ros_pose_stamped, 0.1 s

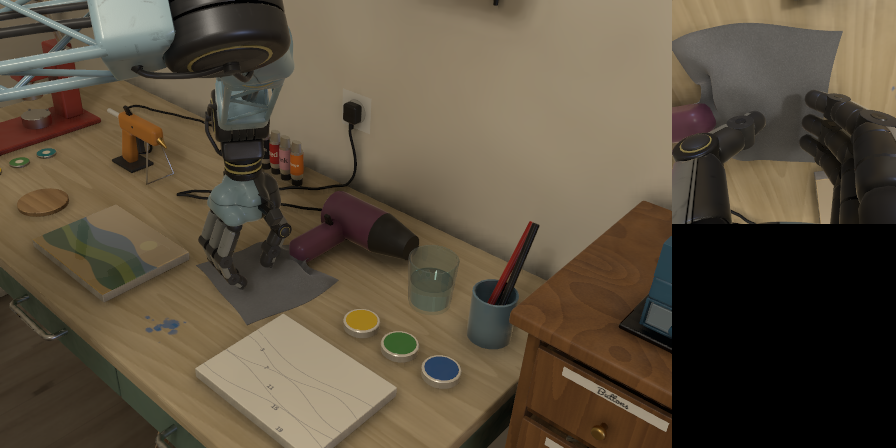R 705 -17 794, 0 -1 -100, -97 23 0, 42, tips 0 -34 176, 30 32 178, 0 32 178, -30 32 178. Camera 40 -830 1534, 62 57 -53, 69 -73 2
pose: {position: {x: 0.7049, y: -0.0173, z: 0.7943}, orientation: {x: 0.621, y: -0.784, z: 0.004, w: 0.002}}
gripper: {position: 0.0422}
thumb: {thumb_x: 0.0000, thumb_y: -0.0340, thumb_z: 0.1757}
index: {index_x: 0.0303, index_y: 0.0315, index_z: 0.1783}
middle: {middle_x: 0.0000, middle_y: 0.0315, middle_z: 0.1783}
ring: {ring_x: -0.0303, ring_y: 0.0316, ring_z: 0.1783}

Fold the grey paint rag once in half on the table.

pose: {position: {x: 0.7054, y: -0.0184, z: 0.7751}, orientation: {x: 0.620, y: -0.784, z: 0.006, w: 0.001}}
gripper: {position: 0.0425}
thumb: {thumb_x: 0.0000, thumb_y: -0.0342, thumb_z: 0.1756}
index: {index_x: 0.0303, index_y: 0.0320, index_z: 0.1782}
middle: {middle_x: 0.0000, middle_y: 0.0319, middle_z: 0.1782}
ring: {ring_x: -0.0303, ring_y: 0.0320, ring_z: 0.1785}
